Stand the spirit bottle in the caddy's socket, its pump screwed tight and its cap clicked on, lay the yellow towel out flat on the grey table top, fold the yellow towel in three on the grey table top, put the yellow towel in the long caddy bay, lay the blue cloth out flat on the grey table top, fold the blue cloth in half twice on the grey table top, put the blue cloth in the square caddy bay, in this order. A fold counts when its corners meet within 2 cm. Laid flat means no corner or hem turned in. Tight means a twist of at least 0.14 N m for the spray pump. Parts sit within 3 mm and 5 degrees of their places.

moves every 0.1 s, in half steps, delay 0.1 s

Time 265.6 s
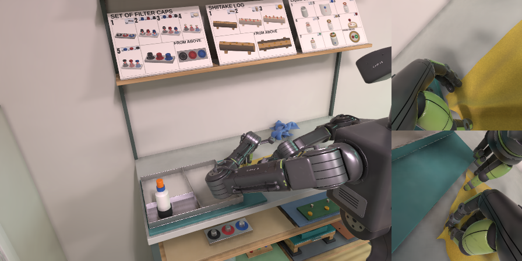C524 R563668481499600500454500589000t518548621i526556626m502548622r490543556l478542551e646614489 L548668514499600502519502402052t515487625i524420625m506420625r490460566l479461560e512624424

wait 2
L503500497
L503502497
L501504499
L501506499
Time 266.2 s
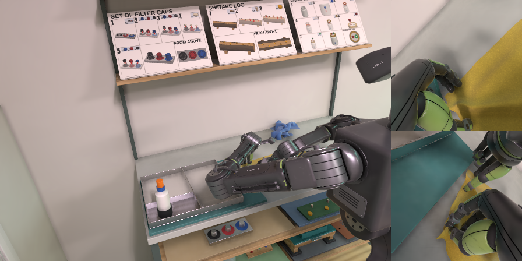C524 R563668481499600500454500589000t518548621i526556626m502548622r490543556l478542551e646614489 L548668514499600502519502402052t515487625i524420625m506420625r490460566l479461560e512624424

L501508499
hold
hold
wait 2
Lt501498500
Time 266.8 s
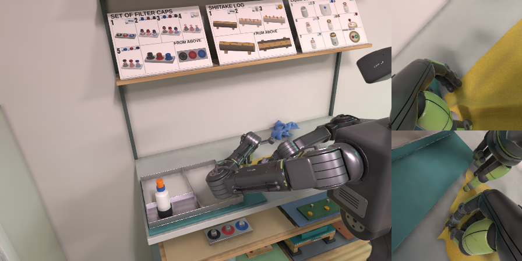C524 R563668481499600500454500589000t518548621i526556626m502548622r490543556l478542551e646614489 L548668514499600502519502402053t515487624i524420625m506420625r490460566l479461560e512624424

Lt501489499i500505500m500505500r500500499l500500499
L501506496t502478496i499510499m500510498r500500497l501500497
Lt503466492i499516498m500515496
Lt503468490i499517496m499516495r500500497l501500497
Lt502479493i499515497m499513497r500500497l500500497
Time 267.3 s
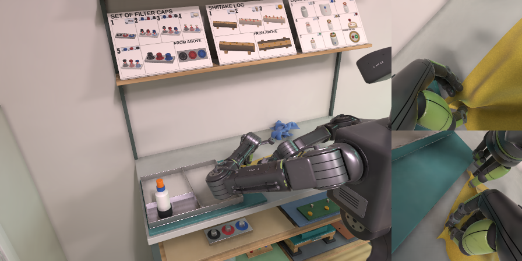C524 R563668481499600500454500589000t518548621i526556626m502548622r490543556l478542551e646614489 L548669514499600502519502402014t517461619i523432624m506433622r490460563l479461557e512624424

L501504496t500491498i499510498m500508499r500500497
Lt500498501i500506500m500505500r500500497l500500498
L503504497497500500500t499500501i500505500m500504500r500499497l500499498
L503506497t499503502i500504500m500503500l500499498
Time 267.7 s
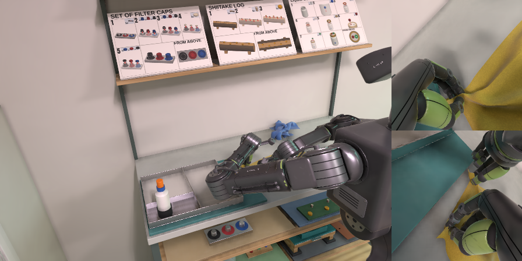C524 R563668481499600500454500589000t518548621i526556626m502548622r490543556l478542551e646614489 L548669514499600503519503402000t518454618i523439623m506439622r490460559l479461554e512625423

Lt498505503i500502501m500502501r500499498l500499498
L503508494t498506503i500501501m500500501
L503508494t499506503i500500501r499499499l500499499
Lt499505502r499498500l500499500
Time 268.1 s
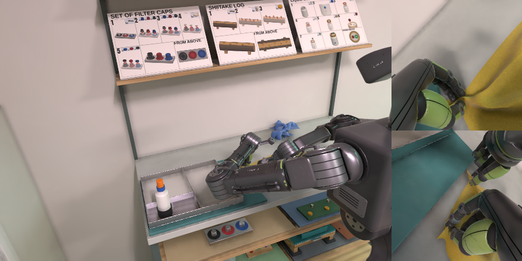C524 R563668481499600500454500589000t518548621i526556626m502548622r490543556l478542551e646614489 L548669514500600502519502402004t516459621i523441624m506441624r491459557l479459552e512624423

Lt500505502m500500501r499499502l500500502
Li501499501m500499501r500500503l501501503
Lt500505502
L503510494499500501500t499506502r500501503l501501502
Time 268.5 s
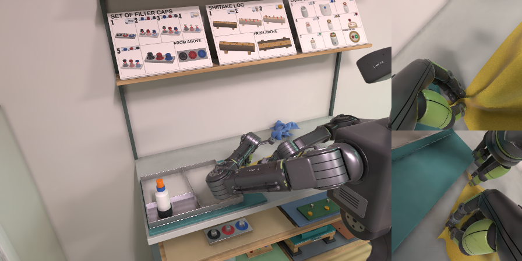C524 R563668481499600500454500589000t518548621i526556626m502548622r490543556l478542551e646614489 L548669514500600502519502402005t516461622i523441625m506440624r490458559l479460554e512624423

L503508494t499505502r500501506l500501505
Lt500495499i499503499m500504499r500501504l500501504
Lt501485494i498509497m500509496r500499500l500499500
L503506497500500500500t503474487i498515494m500514493r500500497l500500497
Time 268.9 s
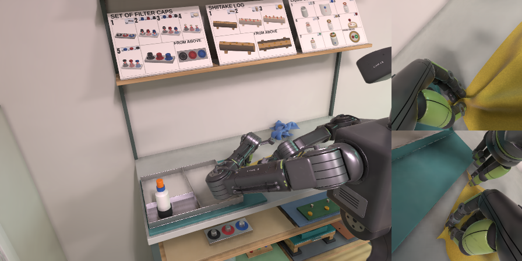C524 R563668481499600500454500589000t518548621i526556626m502548622r490543556l478542551e646614489 L548669514499600502520502402002t516459622i523442625m506442624r490460564l479461558e512624423

Lt504474486i498515494m499513493r500500497
Lm499512494r500500497l500500498
L504506496501500501500m499512494r500500497l501499498
Lm500512494l501499498
